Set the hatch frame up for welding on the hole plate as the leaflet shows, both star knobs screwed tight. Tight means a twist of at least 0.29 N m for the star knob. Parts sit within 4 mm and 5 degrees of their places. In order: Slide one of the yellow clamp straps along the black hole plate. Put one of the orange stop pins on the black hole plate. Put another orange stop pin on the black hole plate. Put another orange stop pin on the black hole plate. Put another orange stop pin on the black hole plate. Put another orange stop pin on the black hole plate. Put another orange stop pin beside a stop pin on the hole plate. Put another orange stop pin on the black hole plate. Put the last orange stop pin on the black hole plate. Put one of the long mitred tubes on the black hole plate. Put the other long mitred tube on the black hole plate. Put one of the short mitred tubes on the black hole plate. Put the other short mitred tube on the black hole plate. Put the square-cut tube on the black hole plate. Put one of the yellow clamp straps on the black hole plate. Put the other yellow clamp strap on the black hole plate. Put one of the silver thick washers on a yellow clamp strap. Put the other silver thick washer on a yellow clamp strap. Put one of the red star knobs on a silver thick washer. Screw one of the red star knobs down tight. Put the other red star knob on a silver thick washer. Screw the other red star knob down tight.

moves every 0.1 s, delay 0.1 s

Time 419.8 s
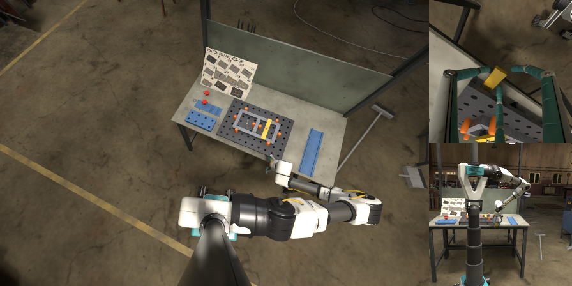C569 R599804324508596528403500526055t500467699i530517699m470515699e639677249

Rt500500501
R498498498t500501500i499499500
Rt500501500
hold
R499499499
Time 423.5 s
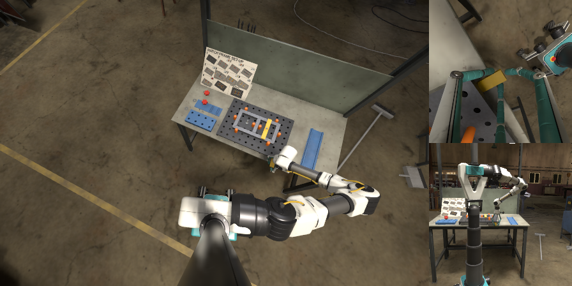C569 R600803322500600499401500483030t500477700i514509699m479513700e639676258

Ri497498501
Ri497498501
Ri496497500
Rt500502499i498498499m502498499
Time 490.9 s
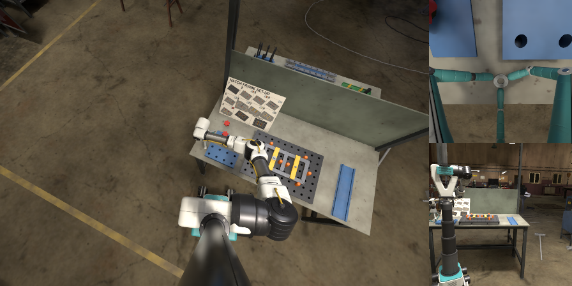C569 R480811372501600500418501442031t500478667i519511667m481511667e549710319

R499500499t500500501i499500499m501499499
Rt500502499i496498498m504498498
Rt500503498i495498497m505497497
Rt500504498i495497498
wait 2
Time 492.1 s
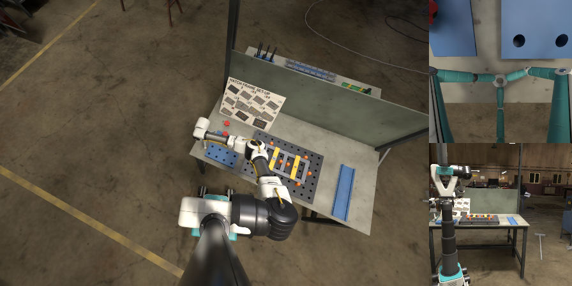C569 R479809372501600500418501442025t500482666i517509667m483509667e550710319

R499487499
R499488499
R499490499
hold
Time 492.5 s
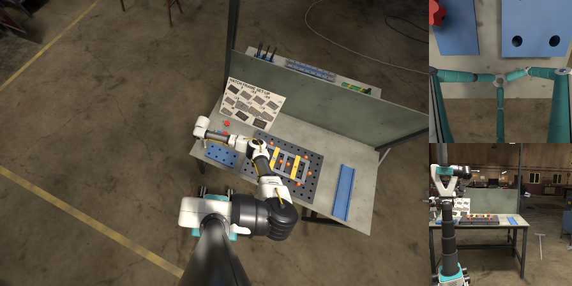C569 R479805372501600500418501442025t500482666i516509667m483509667e552709320

hold
hold
hold
R502494498
R506488497
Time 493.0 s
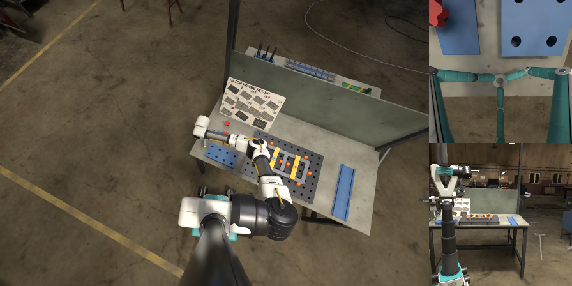C569 R479804372501600500418501442025t500482666i516509667m483509667e552708320

R511480496
R516475495
R522472494
R530472492
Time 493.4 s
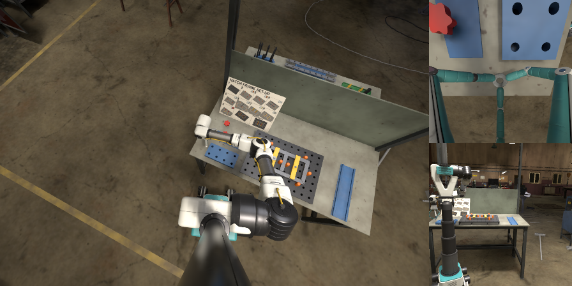C569 R482799371501600500418501442025t500482666i516509667m483509667e557707320

R541477488
R550482484
R556486483
R559486483e559489484
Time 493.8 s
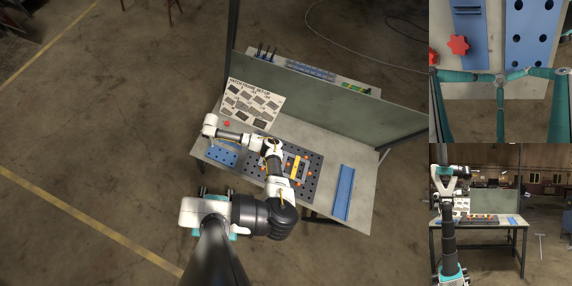C569 R497791367501600500418501442025t500482666i516509667m483509667e577705317

R560486483
R559485483
R559484482
R559482482
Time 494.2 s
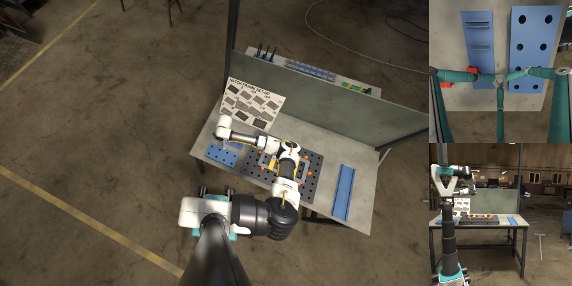C569 R516787362501600500418501442025t500482666i516509667m483509667e595700311

R559484482
R559486482t500503498m504498499
R558490480
R557494478
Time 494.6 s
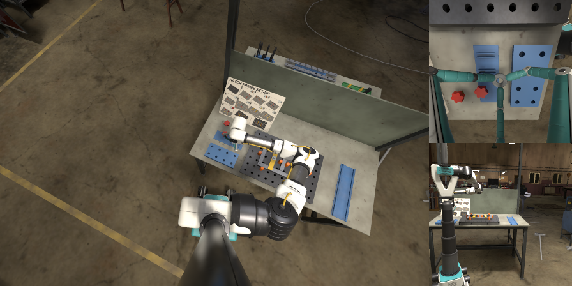C569 R535782356501600500418501442025t500482666i516509667m483509667e611695301

R555497476
R555499475
R556500474
R558500474
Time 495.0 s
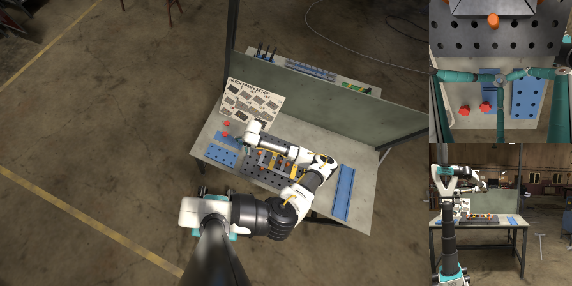C569 R552781350501600500418501442025t500482666i516509667m483509667e620691291

R559499475
R558499476e530473456
R558500476
R556500476
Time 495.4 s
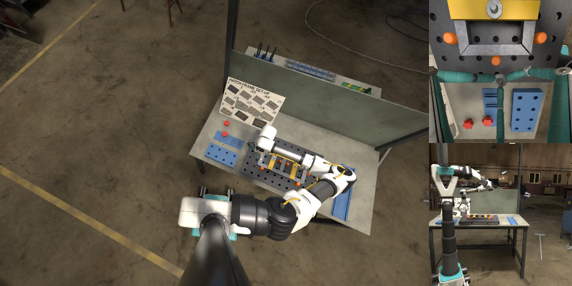C569 R573782341501600500418501442025t500482666i516509667m483509667e633682274

R556499476
R556498477
R556498476
R556498475
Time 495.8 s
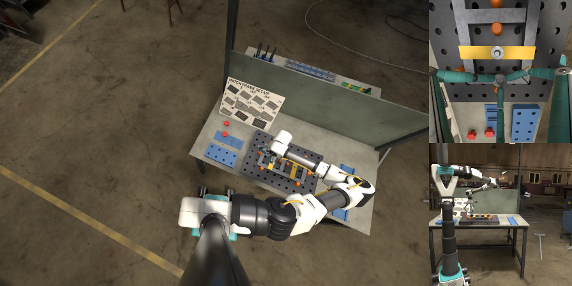C569 R589782335501600500418501442025t500482666i516509667m483509667e638676264

R554498476
R553497478
R549499479
R546501480
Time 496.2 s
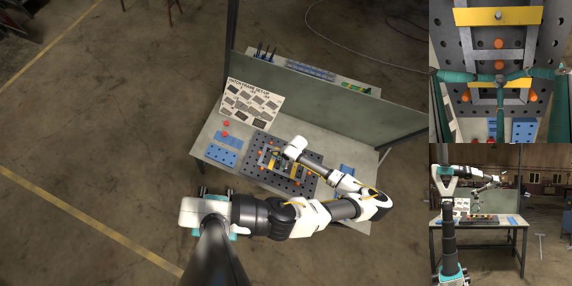C569 R607782327501600500418501442025t500482666i516509667m483509667e641669252

R541503482i497497499m504497498
R535504483
R531506484
R526506484
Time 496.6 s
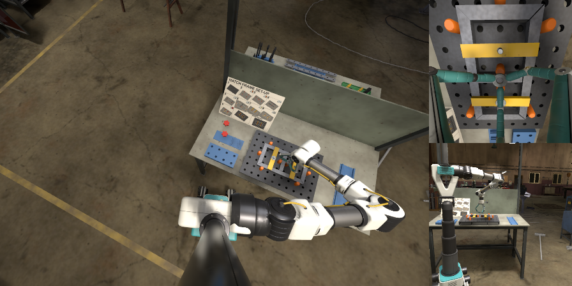C569 R622783322501600500418501442025t500482666i517509667m483509667e642663245

R523506486
R520504488
R515503491
R512501493
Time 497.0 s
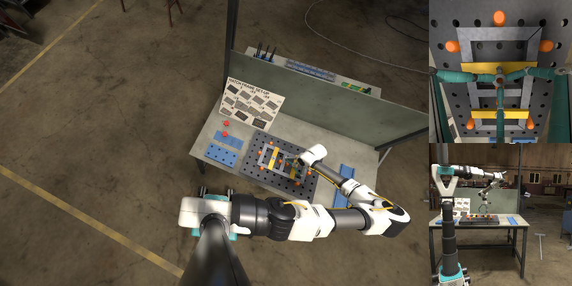C569 R630786317501600500418501442024t500482666i517509667m483509667e642661241

hold
hold
hold
hold
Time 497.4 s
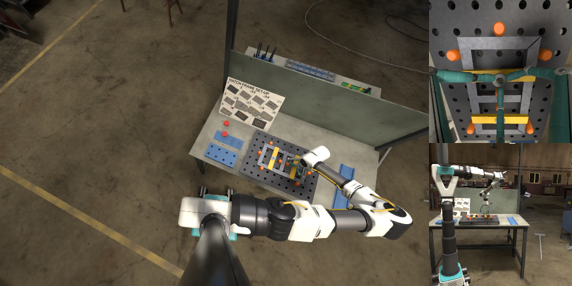C569 R633786316501600500418501442024t500482666i517509667m483509667e642660240

R499499499
hold
R498499499
R497499500
R497499501
R498500501
R499501501
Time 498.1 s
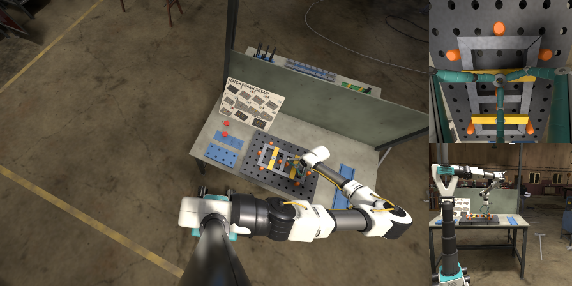C569 R633786316501600500418501442024t500482666i517509667m483509667e642661241

R499501500
R498501499
R498501499
R498502499
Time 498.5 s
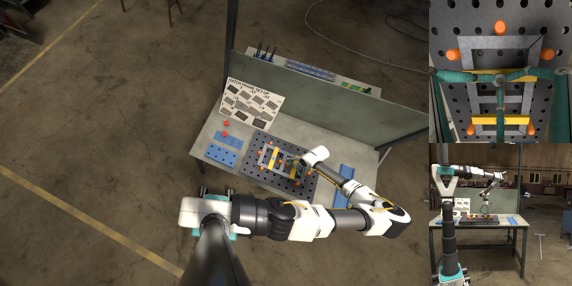C569 R633787316501600500418501442024t500482666i517509667m483509667e642661241

R498502499
R498503499
R498503499
R499504499
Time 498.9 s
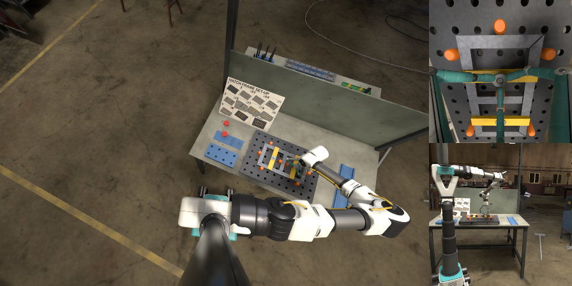C569 R633788316501600500418501442024t500482666i517509667m483509667e642662242

R499504499
R498504499
R498503499
R499503499t500503499m503496497
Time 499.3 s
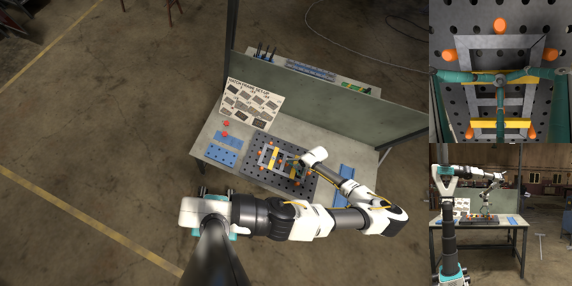C569 R632790316501600499418501442024t500482666i517509667m483509667e642663242

R499502499
R499501499
hold
hold
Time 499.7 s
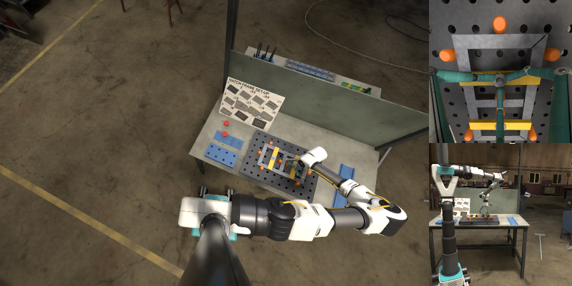C569 R632791316501600500418501442025t500481666i516509667m483509667e642663243

hold
R499500499
R499500498t500503499i498498499m503498499
Rt500501500i499499500m501499500
Rt500499500i501500500m499500500
Rt500498500i501501500m499501500
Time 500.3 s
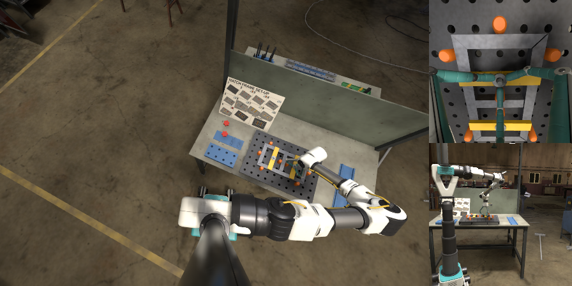C569 R633792316501600500418501442025t500481666i516509667m483509667e642663243

Rt500497500i502501500m498501500
Rt500497500i503502500m497502500
Rt500494500i506504500m495503500
Rt500494501m495503500
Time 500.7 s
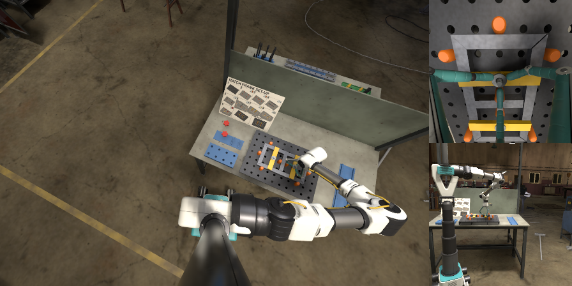C569 R633792316501600500418501442031t500478666i519510667m481510667e642663243

Rt500496501i504503500m497503500
hold
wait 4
R498492499
R498484500
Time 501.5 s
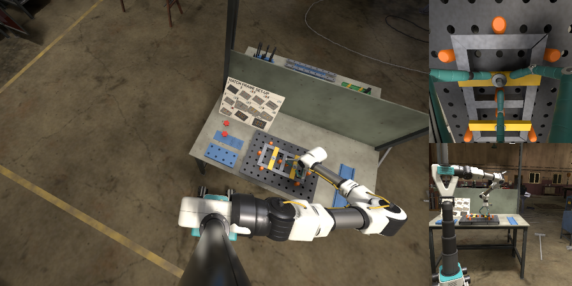C569 R633792316501600500418501442042t500473667i524514668m477513667e642663243

R495476502
R490471504
R481470510
R473470515
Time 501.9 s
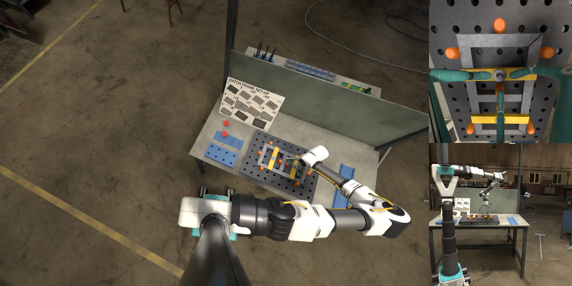C569 R631786317501600500418501442042t500473667i524514668m477513667e642661241

R468473518
R467475518
R469478516
R472481515
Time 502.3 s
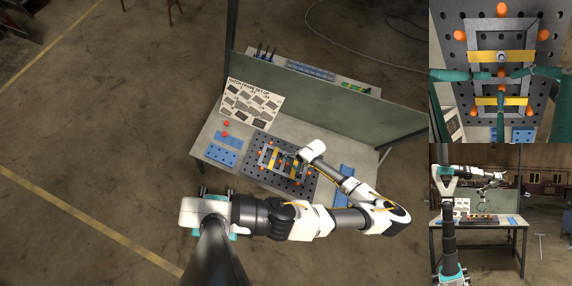C569 R623777322501600500418501442042t500473667i524514668m477513667e642661243

R476484512
R481487509
R487491505
R493495502
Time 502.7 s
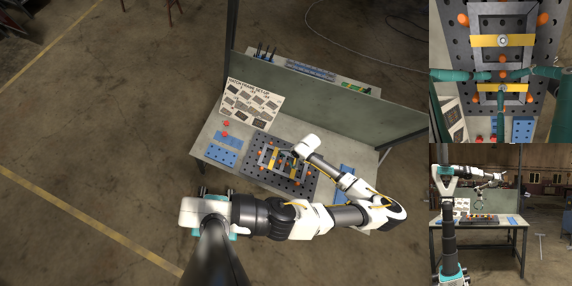C569 R615772326501600500418501442042t500473667i524514668m477513667e642663246

R497497500
hold
hold
Rt500499501m499500501
Rt500491510i506504510m493504510
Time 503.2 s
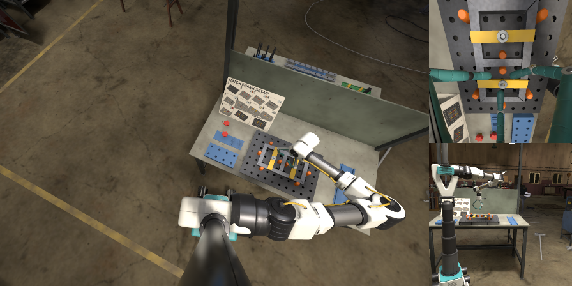C569 R613771327501600500418501442042t500473667i524514668m477513667e642663247

Rt500470525i524514525m475514525
Rt500447529i545526530m455526530
Rt500449520i550529520m451529520
Ri532519507m468519507
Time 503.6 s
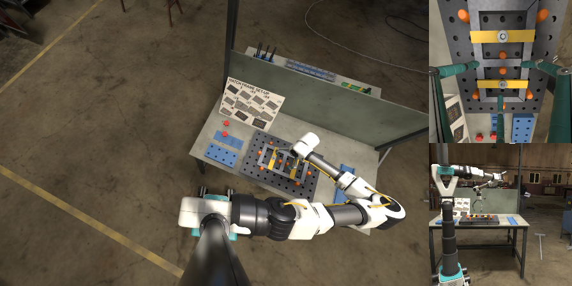C569 R613771327501600500418501442128t500428697i560535697m440535697e642663247

Rt500484500i514508500m486508500
hold
hold
R490500504t500502500i498499500m502499500
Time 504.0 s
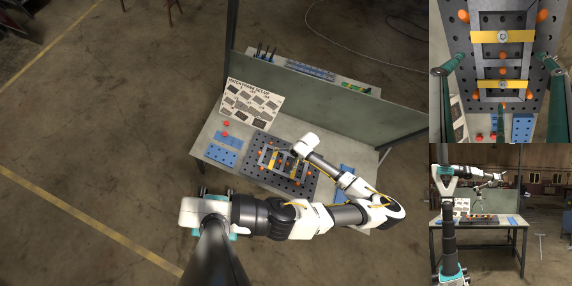C569 R614771327501600500418501442175t500404699i583548700m417548699e642663247

R480500510500501500500t500506502i495497502m506497502
R466501517t500503500i499499500m502499500e497512523
R456500523500502500500t500506500i495497500m505497500
R450501528t500510499i492496499m508495499
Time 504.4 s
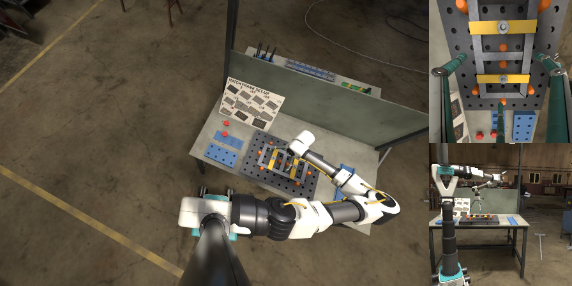C569 R605771332501600500418501443169t500409700i579546700m421546700e641667253

R446501531500502500500t500512500i491495499m509495499
R443502533500502500500t500512500i491495500m509495500
R441502534501502500500t500511500i491494500m510494500
R438502534501502500500t500511500i490494500m510494500
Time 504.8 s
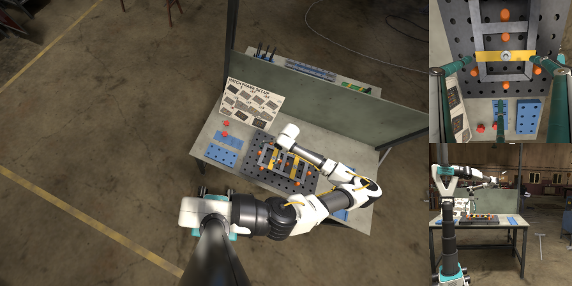C569 R590772341501600499416500445144t500423700i568540700m432539700e638673264

R437502533501502500500t500505500i491494500m510494500
R439501533500502500500t500507500i490495500m510494500e471521550
R441500532500502500500t500507500i490494500m505497500
R442500532500502500500t500512500i490495500m507496500
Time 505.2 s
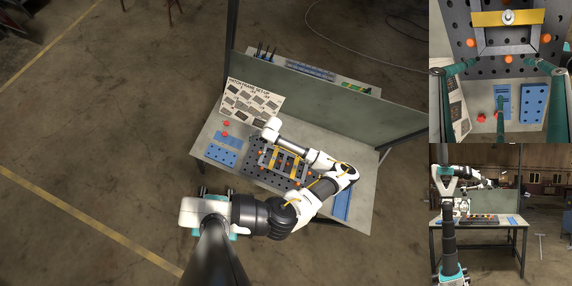C569 R571773352501600499415501447117t500433700i556532700m445532700e630682281

R441500532501502500500t500512500i490494500m506497500
R441502533501502500500t500512500i490494500m510494500
R440505533501503500500t500512500i490494500m510494500
R440506532t500512500i490494500m510494500
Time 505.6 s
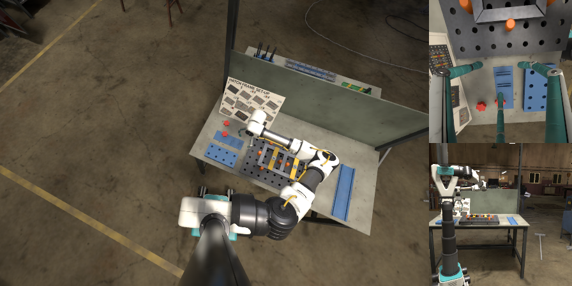C569 R550774364501600499414501449086t500451700i542524700m456525700e614689300

R441507531500502500500t500511500i496498500m510494500e453511538
R444511529t500505500i496497500m504498500
R448516527501502500500t500503500i496498500m504498500
R454522523t500503499i496498499m503498499
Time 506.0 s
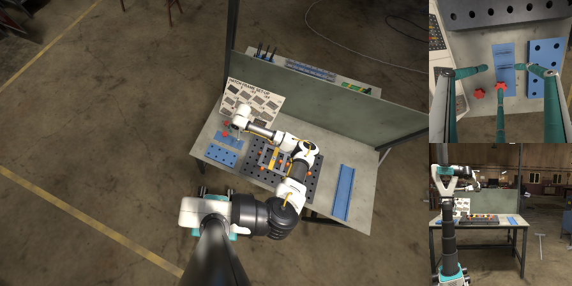C569 R532778374501600499413500451069t500460700i535520700m464521700e598693312

R461526520t500507499i492496499m508495499
R468526516t500501500i499499500m503499500
R473524513t500503500i495497500m504498500
R478520511t500497501i503501501m498501501
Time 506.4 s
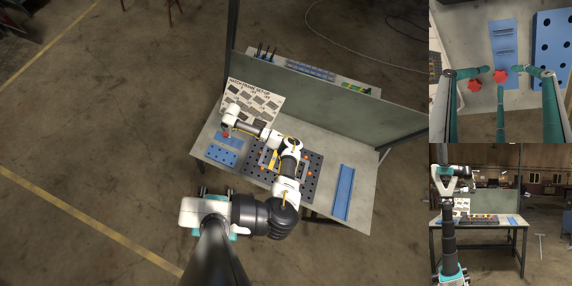C569 R522785380501600499412501452058t500464699i530518699m469518699e589697316

R483515508i502501500
R489510505
hold
hold
